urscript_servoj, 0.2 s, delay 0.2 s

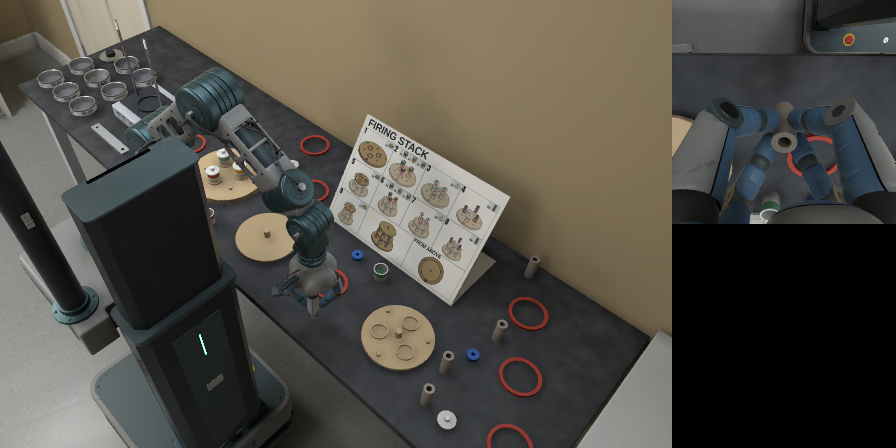R joints 87 85 39 98 0 43 -127, -341 -229 841, 0 0 -100, 71 -70 0, 17, tips 0 -18 156, 18 0 157, 0 18 157, -17 0 157. Torso joints 594. Base. Camera -891 253 1907, 47 -48 -74, -71 -71 0
servoj([1.5119, 1.4775, 0.6785, 1.7095, -0.0010, 0.7507, -2.2136])
rq_move(229)
set_thumb([0.000, -0.018, 0.156])
set_index([0.018, 0.000, 0.157])
set_middle([0.000, 0.018, 0.157])
set_ring([-0.017, 0.000, 0.157])
set_torso([0.594])
set_base([0.000, 0.000, 0.0000])

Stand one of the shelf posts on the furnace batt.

servoj([1.3299, 1.4956, 0.5469, 1.8529, -0.0009, 0.7381, -2.0248])
rq_move(252)
set_thumb([0.000, -0.012, 0.154])
set_index([0.007, 0.000, 0.151])
set_middle([0.000, 0.006, 0.152])
set_ring([-0.007, 0.000, 0.151])
set_base([0.000, 0.000, 0.0001])
